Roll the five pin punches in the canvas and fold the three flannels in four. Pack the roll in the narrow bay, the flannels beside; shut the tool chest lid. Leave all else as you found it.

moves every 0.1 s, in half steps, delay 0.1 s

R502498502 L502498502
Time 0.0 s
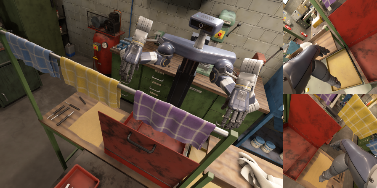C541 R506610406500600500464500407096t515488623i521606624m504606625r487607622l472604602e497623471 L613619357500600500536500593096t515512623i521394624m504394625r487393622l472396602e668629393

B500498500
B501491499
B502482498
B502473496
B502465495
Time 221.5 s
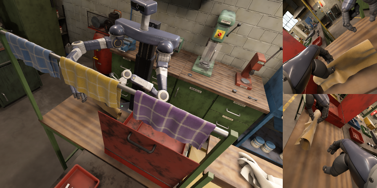C541 R426692437500600500567500426047t515516624i523578625m507578625r490540566l478539560e400649531 L473695431486596476550528582010t515468624i524443625m509442625r490457556l478458551e566684453

hold
hold
hold
hold
hold
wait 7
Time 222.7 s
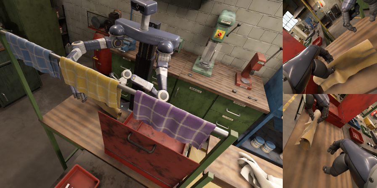C541 R426692437500600500567500426047t515516624i523578625m507578625r490540566l478539560e400649531 L473695431486596476550528582010t515468624i524443625m509442625r490457556l478458551e566684453

hold
hold
hold
hold
hold
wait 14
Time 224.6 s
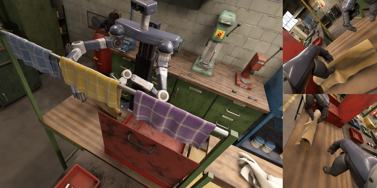C541 R426692437500600500567500426047t515516624i523578625m507578625r490540566l479539560e400649531 L473695431486596476550528582010t515468624i524443625m509442625r490457556l478458551e566684453

hold
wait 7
B501500500
B502500500
B504500500
B505500500
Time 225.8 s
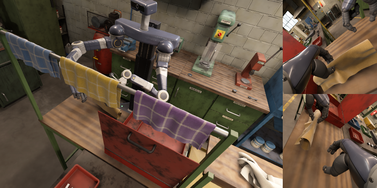C541 R426692436500600500567500426047t515516624i523578625m507578625r490540566l479539560e400649530 L473695430486596476550528582010t515468624i524443625m509442625r490457556l478458551e565684452

B506500500
B507500500
B508500500
B509500500
B510500500
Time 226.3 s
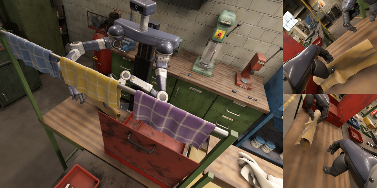C541 R424692432500600500567500426047t515516624i523578625m507578625r490540566l479539560e398649526 L471695426486596476550528582010t515468624i524443625m509442625r490457556l478458551e564684448

B510500500
B510500500
B510500500
B510500500
B510500500
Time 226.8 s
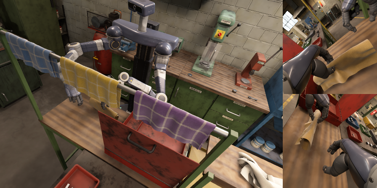C541 R421692427500600500567500426047t515516624i523578625m507578625r490540566l479539560e395649521 L469695421486596476550528582010t515468624i524443625m509442625r490457556l478458551e561684443

B510500500
B509500500
B508500500
B507500500
B506500500
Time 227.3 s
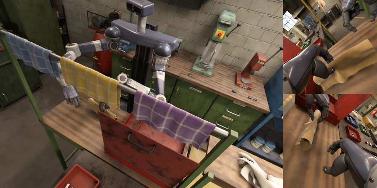C541 R419693423500600500567500426047t515516624i523578625m507578625r490540566l478539560e393649517 L466695417486596476550528582010t515468624i524443625m509442625r490457556l478458551e559684439

B505500500
B504500500
hold
B501500500
B504500500
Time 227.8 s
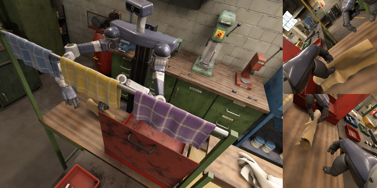C541 R418693421500600500567500426047t515516624i523578625m507578625r490540566l479539560e392649515 L466695415486596476550528582010t515468624i524443625m509442625r490457556l478458551e558684437

B508500500
B509500500
hold
hold
hold
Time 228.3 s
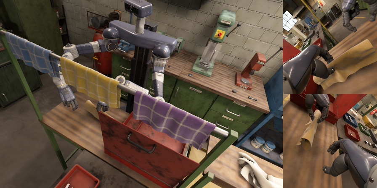C541 R417693418501600500567500426047t515516624i523578625m507578625r490540566l478539560e391649513 L464696412486596476550528582010t515468624i524443625m509442625r490457556l478458551e557684435

hold
hold
hold
hold
hold
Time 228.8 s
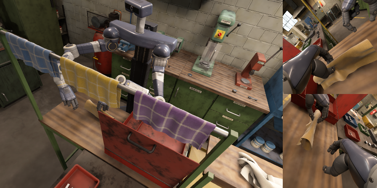C541 R417693419500600500567500426047t515516624i523578625m507578625r490540566l478539560e391649513 L464696413486596476550528582010t515468624i524443625m509442625r490457556l478458551e557684435

hold
hold
hold
hold
hold
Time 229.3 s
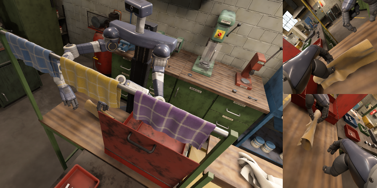C541 R417693419500600500567500426047t515516624i523578625m507578625r490540566l479539560e391649513 L464695413486596476550528582010t515468624i524443625m509442625r490457556l478458551e557684435

hold
hold
hold
hold
hold
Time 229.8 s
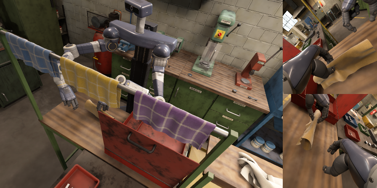C541 R417692419500600500567500426047t515516624i523578625m507578625r490540566l478539560e391649513 L464695413486596476550528582010t515468624i524443625m509442625r490457556l478458551e557684435

hold
hold
hold
L502490502500504500500
L504482500500510500500
